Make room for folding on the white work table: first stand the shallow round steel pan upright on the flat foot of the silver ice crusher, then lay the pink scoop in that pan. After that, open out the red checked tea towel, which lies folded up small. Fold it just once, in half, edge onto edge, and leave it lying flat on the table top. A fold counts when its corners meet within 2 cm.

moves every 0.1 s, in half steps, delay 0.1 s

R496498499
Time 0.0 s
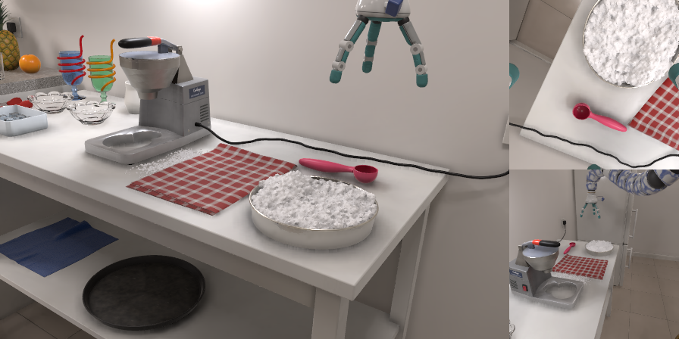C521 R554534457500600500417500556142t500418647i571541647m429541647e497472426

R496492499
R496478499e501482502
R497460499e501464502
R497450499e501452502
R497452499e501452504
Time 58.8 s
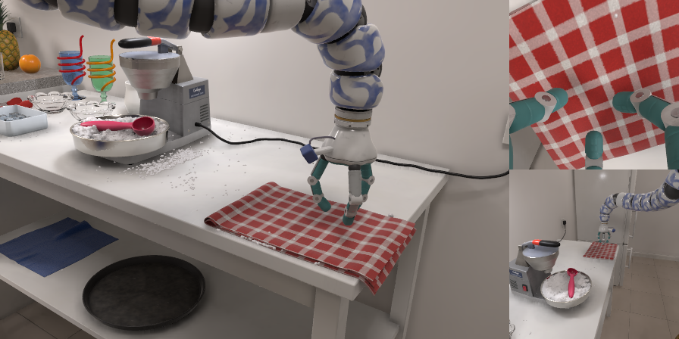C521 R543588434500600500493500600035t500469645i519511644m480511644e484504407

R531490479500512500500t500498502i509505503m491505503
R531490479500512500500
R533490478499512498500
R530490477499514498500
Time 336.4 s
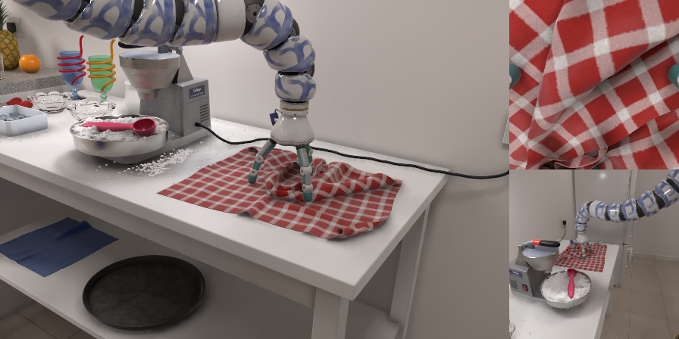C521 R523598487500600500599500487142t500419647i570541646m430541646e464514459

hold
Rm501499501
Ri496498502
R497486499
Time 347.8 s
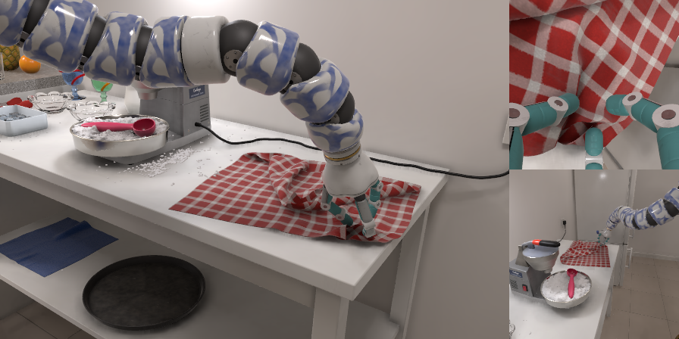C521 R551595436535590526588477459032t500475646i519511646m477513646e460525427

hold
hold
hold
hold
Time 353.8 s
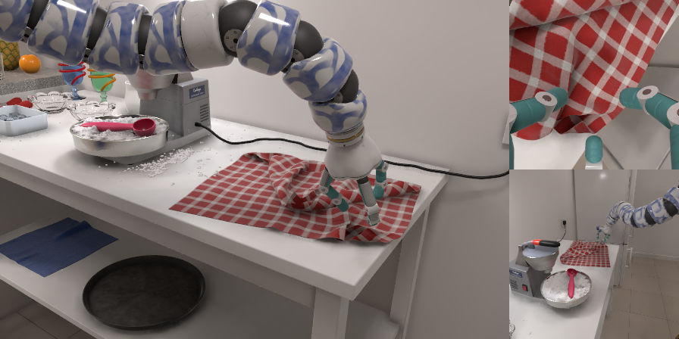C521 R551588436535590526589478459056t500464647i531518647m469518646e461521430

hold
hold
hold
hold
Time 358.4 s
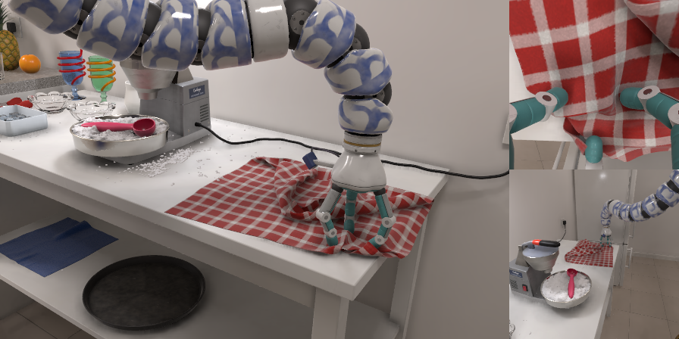C521 R545596424499600492591504541057t500464647i532518647m469518646e479518427

R484442508502504499500
R486432534506512498500i499500500
R493428553510518499500
R495438559513520500500
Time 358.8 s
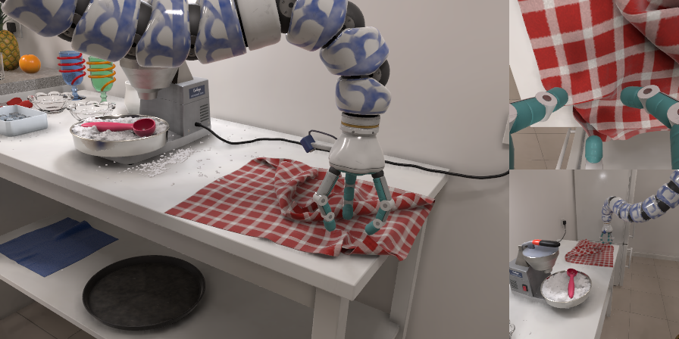C521 R543587427499600495593502536057t500464647i531518647m469518646e477515430

R497448554511518501500e504464530
R499466534508514499500e503474520
hold
hold
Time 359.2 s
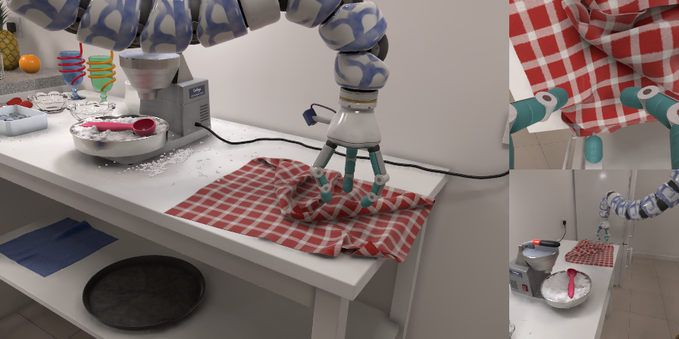C521 R543581435500600500596500528056t500464647i531518647m469518646e477511434

R498496501500500500500
hold
hold
hold
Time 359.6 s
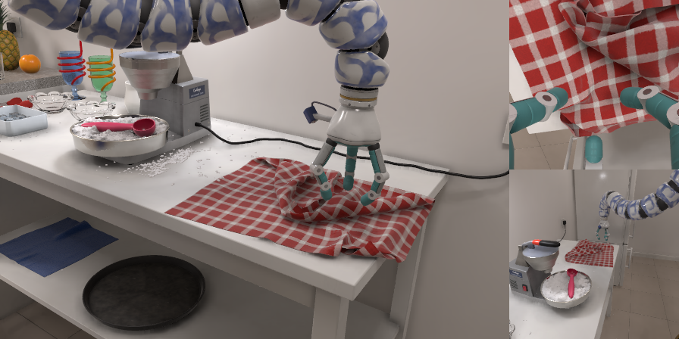C521 R543580435499600500596501528056t500464647i531518647m469518646e477511434

hold
hold
hold
hold
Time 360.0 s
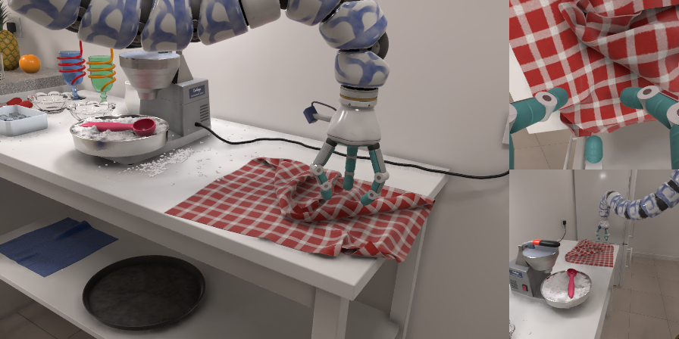C521 R543580435499600500596501528056t500464647i531518647m469518646e477511434

hold
hold
hold
hold
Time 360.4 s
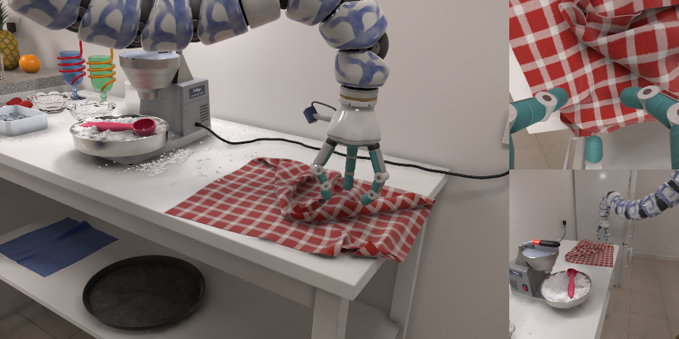C521 R543580435499600500596501528056t500464647i531518647m469518646e477511434

hold
hold
hold
hold
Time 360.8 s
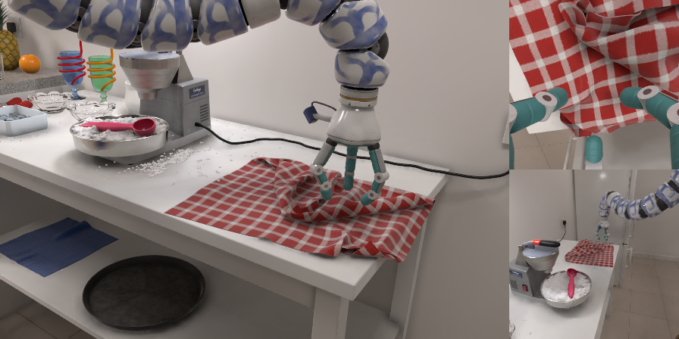C521 R543580435499600500596501528056t500464647i531518647m469518646e477511434

hold
hold
hold
hold
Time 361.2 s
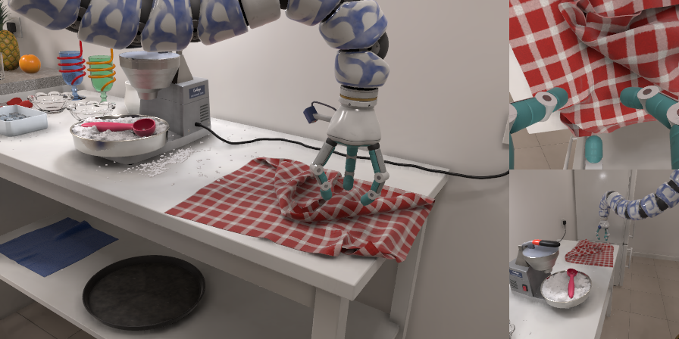C521 R543580435499600500596501528056t500464647i531518647m469518646e477511434

hold
hold
hold
hold
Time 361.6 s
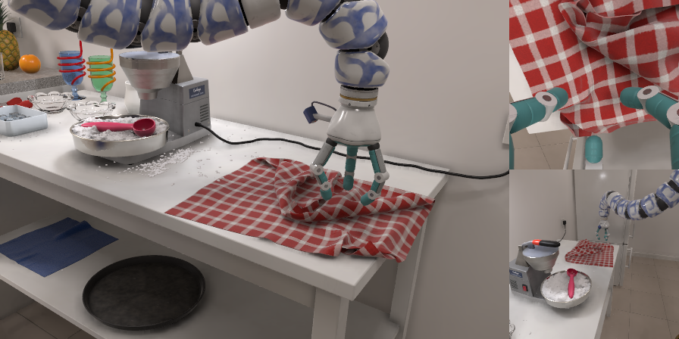C521 R543580435499600500596501528056t500464647i531518647m469518646e477511434

hold
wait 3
R490494508499492498500t500493500i506504500m494504500e492494513
R481488517501484496500t500483500i515508500m485509500e478490527
R471482531500472494500e463486545
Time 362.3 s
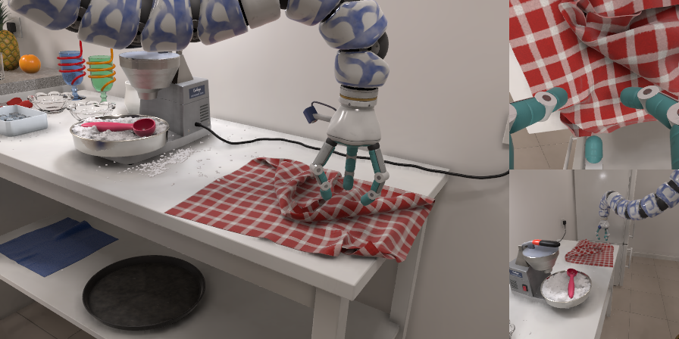C521 R543580435500600500595500530064t500460647i534520647m466520646e476510436

R462478538501464491500m491505500e451484553
R457474547501458491500e444480559
R455472547501454491500e441476561
R451472549499452492500e439474561
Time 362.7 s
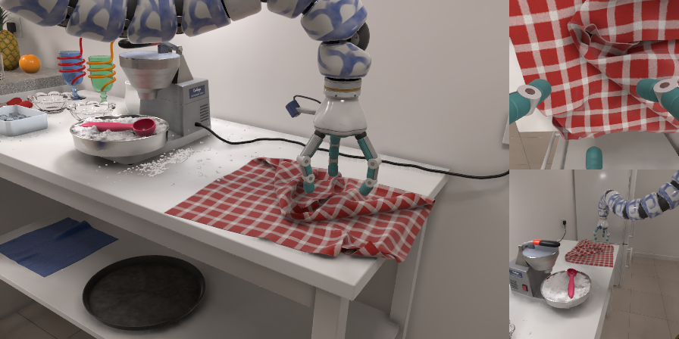C521 R536576443505600501586495551090t500447647i546526647m454526647e466507446

R450472551499452492500e436474560
R450472551499452490500e437478556
R450472551499452490500e437482551
R448476556499454492500
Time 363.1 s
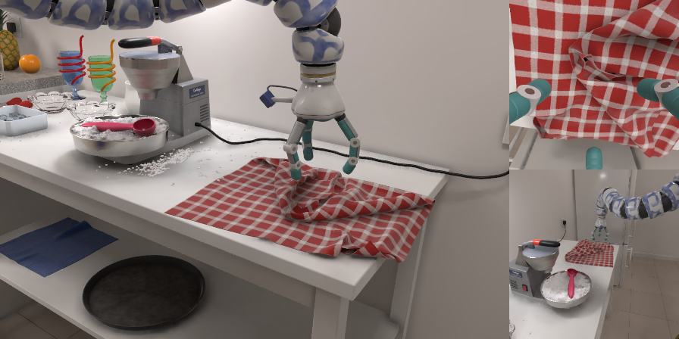C521 R530572450509600503570491570090t500447647i546526647m454526647e455503455

R444480558499456492500
R441484563500456494500
R438486566498458494500
R437488568498458494500
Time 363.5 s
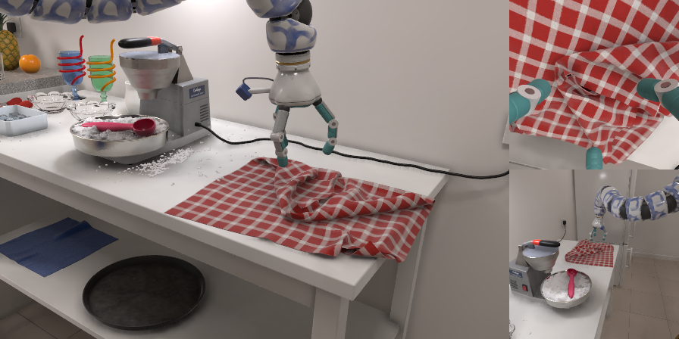C521 R520569461513599506547488587090t500447647i546526647m454526647e444502462

R434492572498460494500
R432494572499460496500
R433496570499462496500
R442496558499468496500
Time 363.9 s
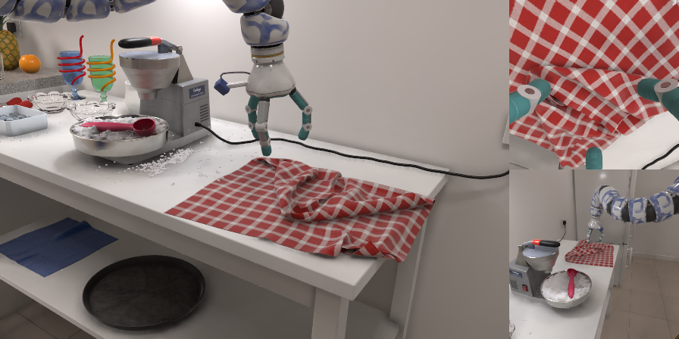C521 R509568473514599509526488596090t500447647i546526647m454526647e433502468

R454496545499474496500
R470498529499484498500
R484498514
hold
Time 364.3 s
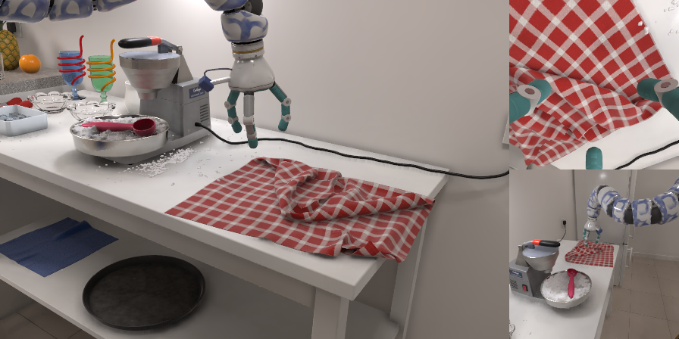C521 R504568479514599510515488598090t500447647i546526647m454526647e427503470

hold
hold
R490516497497500503500
R483534495496500506500
R476560491493500511500
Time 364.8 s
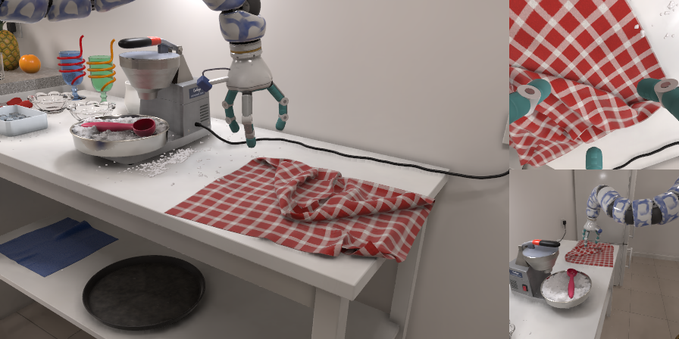C521 R503570479513599508514490598090t500447647i546526647m454526647e427504470

R471576489490500514500
R468588486489500517500e512538485
R466588488489500517500e512538485
R471578489492500513500e510532486
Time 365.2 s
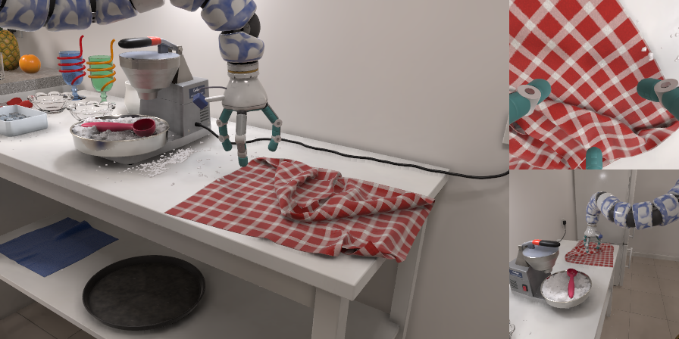C521 R499582477505600503515496599090t500447647i546526647m454526647e429510467

R478562491494500508500
R485550494498500505500
R492540496499500503500
R496536499
